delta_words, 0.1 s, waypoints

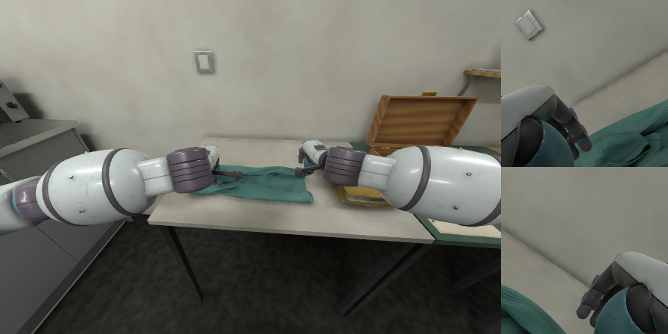R 209 369 533, 2 89 46, 3 -46 89, 30, tips 21 32 153, 30 83 155, 6 83 155. L -130 366 475, -6 92 38, 12 38 -92, 31, tips 22 -32 153, 30 -83 154, 6 -83 155. Base. Head 3 35. Camera 443, 0 57 82, 100 0 0

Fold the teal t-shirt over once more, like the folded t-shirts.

R right 1 up 13 away 1 tipnear 7 close 1t500499500 L left 9 up 20 near 4 tipnear 5 cw 7 close 1t500500500i501499500m500499500 B500500500 E501501
